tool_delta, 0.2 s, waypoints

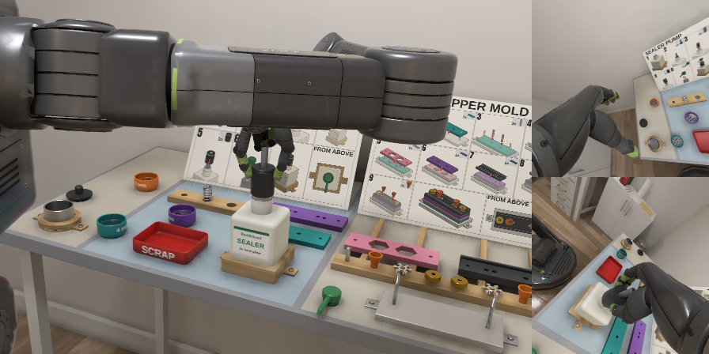R 13 331 879, 0 100 0, -96 0 27, 32, tips 14 23 124, 23 70 126, 7 71 125, -10 43 56, -22 42 51. L -312 45 1028, 0 100 0, -2 0 -100, 96, tips 15 12 123, 21 -106 124, 4 -106 125, -13 -107 122, -28 -104 102. Camera 516, 2 36 93, 100 -5 0

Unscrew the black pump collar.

R501501499500500467485t504536487i497478493m499482493r500499500l500500500 L500501500500500500500
